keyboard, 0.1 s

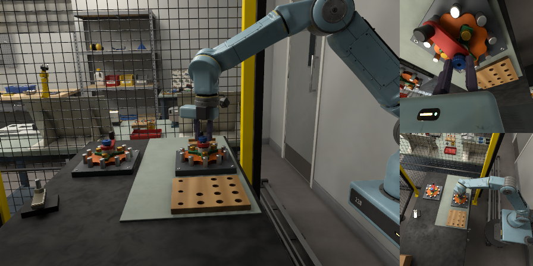R 16 233 794, 0 100 0, 92 0 -40, 25. Base. Camera 318, -1 27 96, 100 3 0

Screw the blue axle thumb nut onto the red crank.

> s1 e4 x25
